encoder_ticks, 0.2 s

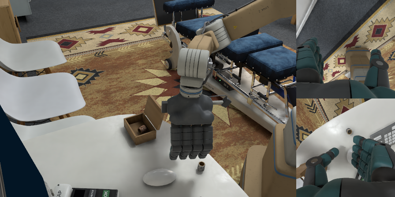R joints 19 57 86 -121 98 159, 508 -533 843, 11 4 -99, 91 40 12, 42, tips 0 -35 181, 43 32 184, 14 32 184, -14 32 184, -43 32 184. L joints 54 16 66 18 -116 100, 654 242 887, 0 0 -100, 0 -100 0, 156, tips 0 97 180, 43 -93 183, 14 -93 183, -14 -93 183, -43 -93 183. Torso joints 470. Camera 1085 -456 1450, -75 -26 -60, -33 94 1
2268,2693,3026,666,3158,3858,42,0,-35,181,43,32,184,14,32,184,-14,32,184,-43,32,184,2661,2229,2794,2255,729,3185,156,0,97,180,43,-93,183,14,-93,183,-14,-93,183,-43,-93,183,470

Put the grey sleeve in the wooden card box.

2259,2641,3081,627,3178,3902,42,0,-36,180,43,33,184,14,33,184,-14,33,184,-43,33,184,2663,2228,2792,2255,730,3185,156,0,97,180,43,-93,183,14,-93,183,-14,-93,183,-43,-93,183,470
